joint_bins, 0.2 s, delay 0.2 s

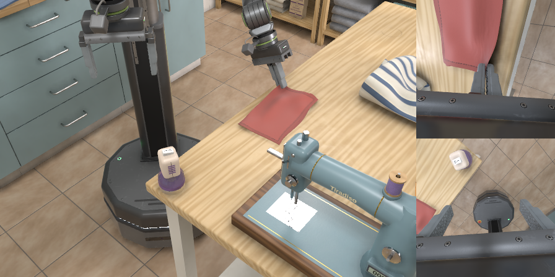R joints 59 -20 59 -5 -115 27, 596 49 279, 0 0 -100, 0 -100 0, 110. L joints -23 23 109 0 -67 -38, 318 435 23, 33 33 -88, -62 -63 -47, 2. Torso joints 932. Camera 1345 202 752, -74 1 -67, 5 100 -4

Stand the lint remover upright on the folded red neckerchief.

127 128 129 128 127 128 255 128 128 129 128 128 128 61 128
